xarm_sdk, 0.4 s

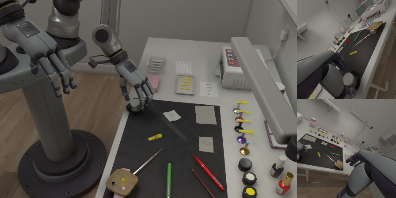R 569 -162 279, 0 0 -100, 98 20 0, 106, tips 16 -12 136, 28 115 137, 6 116 138, -18 116 134. L 570 111 45, 8 4 -100, -99 -10 -9, 60, tips 17 -13 137, 26 -90 138, 5 -90 137, -15 -90 134. Camera 1128 -383 660, -55 55 -63, 71 71 0
right.set_servo_cartesian([569.5, -162.4, 279.1, 180.0, 0.0, 101.4])
right.set_gripper_position(850)
right.move_thumb(16.4, -12.1, 135.7)
right.move_index(28.4, 114.7, 137.3)
right.move_middle(5.5, 115.7, 137.9)
right.move_ring(-17.6, 115.8, 133.9)
left.set_servo_cartesian([570.4, 110.8, 44.8, -175.1, 1.9, -84.2])
left.set_gripper_position(485)
left.move_thumb(16.5, -12.9, 136.6)
left.move_index(26.0, -89.6, 138.0)
left.move_middle(5.5, -89.7, 137.5)
left.move_ring(-15.3, -90.3, 134.1)

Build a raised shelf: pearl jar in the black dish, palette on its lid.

right.set_servo_cartesian([624.2, -151.8, 228.4, 179.7, -1.3, 102.2])
left.set_servo_cartesian([568.0, 121.2, 102.2, -175.1, 1.9, -84.2])
left.set_gripper_position(487)
left.move_thumb(16.9, -12.4, 136.2)
left.move_index(25.8, -89.3, 138.0)
left.move_middle(5.5, -89.8, 137.4)
left.move_ring(-15.6, -90.5, 134.1)
